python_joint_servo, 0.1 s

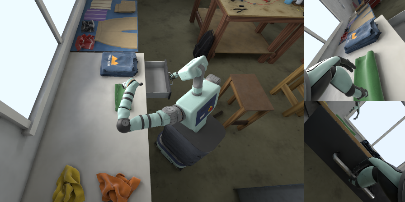R joints 10 36 7 109 100 -68 -32, 485 -262 700, 26 32 -91, 58 70 41, 0, tips 13 36 103, 18 47 104, 5 48 104. L joints 80 93 -50 125 99 -83 79, 524 276 938, -1 0 -100, -100 6 1, 60, tips 13 -3 104, 18 -75 106, 3 -76 105. Torso joints 131. Base. Camera -93 669 1932, 35 -40 -85, -68 -73 6
right.servo_j([0.175, 0.625, 0.128, 1.897, 1.744, -1.195, -0.564])
right.gripper.move(0.000)
right.move_thumb(0.013, 0.036, 0.103)
right.move_index(0.018, 0.047, 0.104)
right.move_middle(0.005, 0.048, 0.104)
left.servo_j([1.403, 1.628, -0.871, 2.182, 1.724, -1.450, 1.381])
left.gripper.move(0.060)
left.move_thumb(0.013, -0.003, 0.104)
left.move_index(0.018, -0.075, 0.106)
left.move_middle(0.003, -0.076, 0.105)
torso.move(0.131)
base.move(0.000, 0.000, 0.000)

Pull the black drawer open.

right.servo_j([0.158, 0.637, 0.142, 1.913, 1.762, -1.198, -0.565])
right.move_thumb(0.018, 0.063, 0.086)
right.move_index(0.017, 0.027, 0.094)
right.move_middle(0.004, 0.039, 0.099)
left.servo_j([1.401, 1.632, -0.870, 2.185, 1.722, -1.447, 1.381])
left.move_index(0.018, -0.075, 0.105)
